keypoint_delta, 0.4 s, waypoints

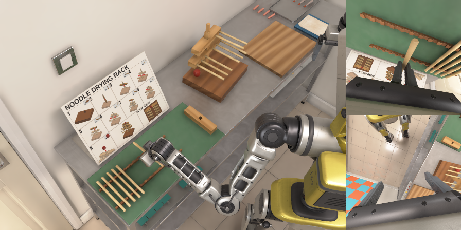R 546 809 829, 0 100 0, -99 0 17, 110. L -94 1161 655, -30 86 41, -67 11 -74, 9. Base. Camera 1253, 0 81 59, 100 0 0

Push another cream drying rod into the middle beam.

R500500500 L568442600556508521541502509 B500500500
